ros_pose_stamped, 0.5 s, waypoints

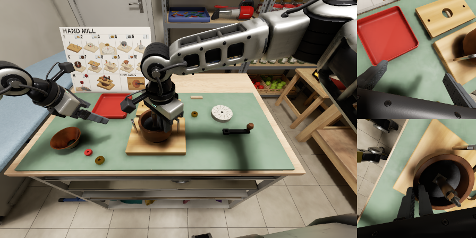R 389 -6 127, 0 0 -100, 79 61 0, 10. L 485 229 127, 33 -36 -87, -74 -68 0, 110. Base. Head -8 49. Camera 117 -11 473, 65 -9 -76, -14 -99 0
right_pose: {position: {x: 0.3893, y: -0.0059, z: 0.1267}, orientation: {x: -0.442, y: -0.897, z: -0.001, w: 0.000}}
right_gripper: {position: 0.0096}
left_pose: {position: {x: 0.4848, y: 0.2289, z: 0.1270}, orientation: {x: 0.887, y: -0.389, z: 0.228, w: 0.103}}
left_gripper: {position: 0.1100}
base: {forward: 0.0000, left: 0.0000, turn_left: 0.000}
head: {pan: -0.139, tilt: 0.857}

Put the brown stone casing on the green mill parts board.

right_pose: {position: {x: 0.3884, y: -0.0081, z: 0.2323}, orientation: {x: -0.442, y: -0.897, z: -0.001, w: 0.000}}
right_gripper: {position: 0.0000}
left_pose: {position: {x: 0.4796, y: 0.2106, z: 0.1434}, orientation: {x: 0.887, y: -0.388, z: 0.228, w: 0.103}}
